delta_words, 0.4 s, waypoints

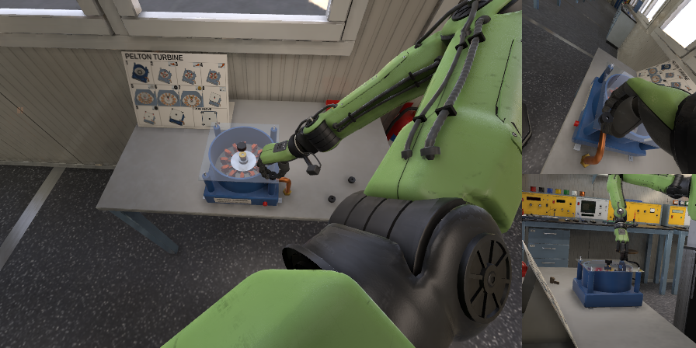R 34 571 365, 0 100 0, -97 0 26, 17, tips 14 29 124, 24 61 125, 6 61 125, -10 43 56. Base. Head -37 57. Camera 746, 0 84 54, 100 0 0

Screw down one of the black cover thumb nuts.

R right 1 up 1 tipnear 2 cw 17 close 15t503522493i498492497m500491496r500500500 B500500500
